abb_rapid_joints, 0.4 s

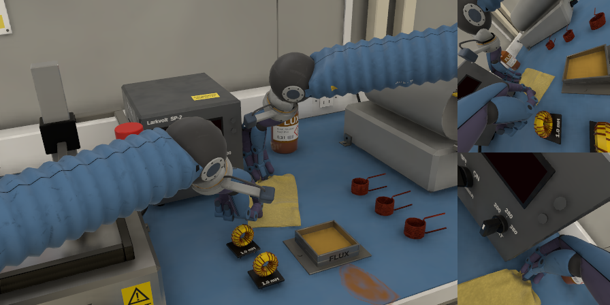R joints 108 25 -106 82 -107 57 -127, 914 -39 17, -6 -1 -100, 98 20 -6, 0, tips 13 37 144, 24 43 143, 6 48 143, -11 42 138. L joints 96 45 -91 112 65 -54 35, 739 80 10, 4 -3 -100, -77 64 -5, 0, tips 35 -90 107, 30 -118 142, 6 -31 68, -9 -29 62. Torso joints 227. Camera 144 291 463, 86 -29 -43, -35 -94 -5
T_ROB_R: MoveAbsJ [107.8,25.2,-105.7,81.8,-107.2,56.6,-126.7], vmax, fine, tool0;
T_ROB_R: g_MoveTo 0.0;
T_ROB_R: Set_thumb [13.3,36.9,143.6];
T_ROB_R: Set_index [23.5,42.9,143.1];
T_ROB_R: Set_middle [6.3,48.1,143.5];
T_ROB_R: Set_ring [-10.6,41.8,137.6];
T_ROB_L: MoveAbsJ [96.1,44.7,-90.6,111.7,65.4,-53.8,34.5], vmax, fine, tool0;
T_ROB_L: g_MoveTo 0.0;
T_ROB_L: Set_thumb [34.9,-89.9,106.8];
T_ROB_L: Set_index [29.5,-117.8,141.9];
T_ROB_L: Set_middle [5.6,-30.9,67.6];
T_ROB_L: Set_ring [-8.8,-28.9,61.5];
Set_torso [227.3];

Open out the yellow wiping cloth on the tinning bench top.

T_ROB_R: MoveAbsJ [109.1,29.6,-104.8,87.1,-110.1,51.5,-130.2], vmax, fine, tool0;
T_ROB_R: Set_thumb [16.3,57.9,140.6];
T_ROB_R: Set_index [19.3,30.8,137.0];
T_ROB_R: Set_middle [5.3,39.1,139.5];
T_ROB_R: Set_ring [-10.5,42.0,137.6];
T_ROB_L: MoveAbsJ [96.2,44.4,-90.9,111.3,65.8,-54.5,34.3], vmax, fine, tool0;
T_ROB_L: Set_thumb [34.9,-89.8,106.8];
T_ROB_L: Set_index [29.2,-114.7,143.1];
T_ROB_L: Set_middle [5.7,-30.1,67.7];
T_ROB_L: Set_ring [-8.7,-29.0,61.8];
